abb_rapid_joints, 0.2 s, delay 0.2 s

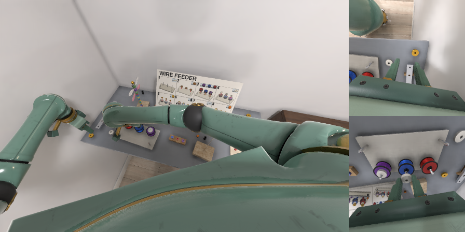R joints 55 -14 -80 63 64 -111 134, 445 100 92, 32 -14 -94, 41 91 0, 26. L joints 35 39 -32 84 86 -116 19, 476 350 94, 0 0 -100, 64 77 0, 38. Torso joints 418. Base. Head -15 58. Camera 108 -18 641, 51 -14 -85, -26 -97 0
T_ROB_R: MoveAbsJ [55.0,-13.6,-80.4,62.7,64.0,-110.6,134.2], vmax, fine, tool0;
T_ROB_R: g_MoveTo 26.0;
T_ROB_L: MoveAbsJ [35.4,39.2,-32.1,83.5,86.3,-116.5,19.0], vmax, fine, tool0;
T_ROB_L: g_MoveTo 38.2;
Set_torso [418.3];
Set_base [0.0,0.0,0.0];
Set_head [-15.0,58.0];

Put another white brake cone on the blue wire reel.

T_ROB_R: MoveAbsJ [55.0,-14.1,-80.3,61.3,63.4,-109.6,133.8], vmax, fine, tool0;
T_ROB_R: g_MoveTo 16.2;
Set_head [-14.9,58.0];
